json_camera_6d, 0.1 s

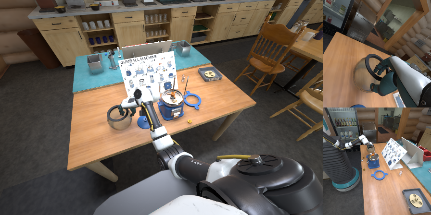R -207 39 737, -28 59 76, -95 -26 -14, 32, tips 15 23 125, 24 70 126, 6 70 125, -10 40 66, -22 39 60. Base. Head -25 48. Camera 711, 2 -64 -77
{"arm": {"position": [-0.207, 0.039, 0.737], "rotation": [-0.115, 0.761, -0.639, -0.955, -0.262, -0.141], "gripper": 0.032, "thumb": [0.015, 0.023, 0.125], "index": [0.024, 0.070, 0.126], "middle": [0.006, 0.070, 0.125], "ring": [-0.010, 0.040, 0.066], "little": [-0.022, 0.039, 0.060]}, "base": [0.000, 0.000, 0.000], "head": [-0.435, 0.838]}

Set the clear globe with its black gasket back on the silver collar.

{"arm": {"position": [-0.207, 0.039, 0.737], "rotation": [-0.114, 0.761, -0.639, -0.955, -0.262, -0.142], "gripper": 0.027, "thumb": [0.016, 0.030, 0.123], "index": [0.023, 0.066, 0.125], "middle": [0.006, 0.066, 0.124], "ring": [-0.010, 0.040, 0.066], "little": [-0.021, 0.039, 0.059]}, "base": [0.000, 0.000, 0.000], "head": [-0.432, 0.839]}
